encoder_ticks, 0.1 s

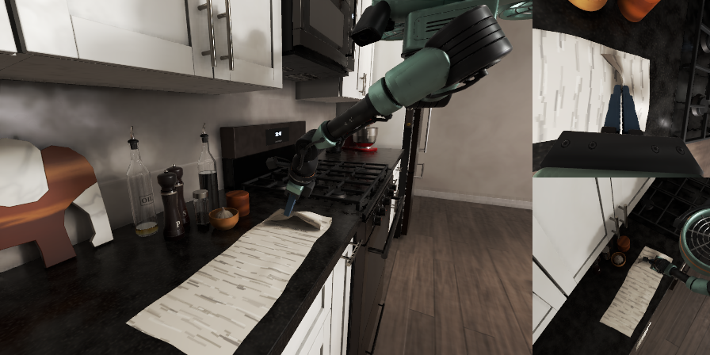R joints -104 99 120 121 77 31 -9, 370 174 971, 42 -32 -85, 5 -93 37, 3. Torso joints 679. Camera 46 788 1246, 53 -81 -24, -84 -54 -3
865,3176,3412,3424,2925,2406,1942,3,679

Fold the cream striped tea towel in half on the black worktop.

846,3184,3411,3378,2934,2412,1996,0,679
